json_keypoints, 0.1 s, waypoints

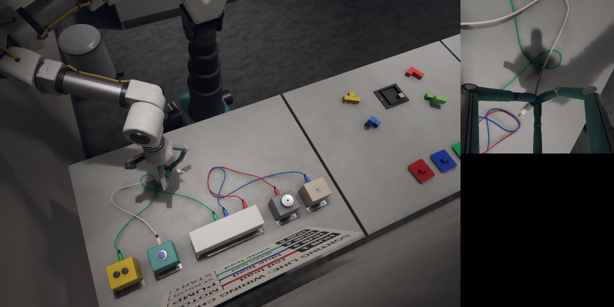R 441 -320 36, 3 6 -100, -94 34 -1, 0, tips 0 -9 166, 2 2 167, -6 4 165. Base. Camera 815 -343 910, -36 23 -90, 45 89 5
{"arm": {"points": [437.3, -327.5, 155.8, 450.8, -323.3, 36.2, 431.7, -316.2, 36.1], "thumb": [0.0, -9.3, 165.8], "index": [2.2, 2.0, 166.5], "middle": [-6.2, 4.4, 165.3]}, "base": [0.0, 0.0, 0.000]}

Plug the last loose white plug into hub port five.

{"arm": {"points": [498.0, -307.0, 154.5, 512.9, -301.7, 35.1, 497.7, -288.7, 35.5], "thumb": [0.0, -1.4, 161.6], "index": [-7.7, -3.9, 160.5], "middle": [0.8, -0.2, 160.9]}, "base": [0.3, 0.0, 0.000]}
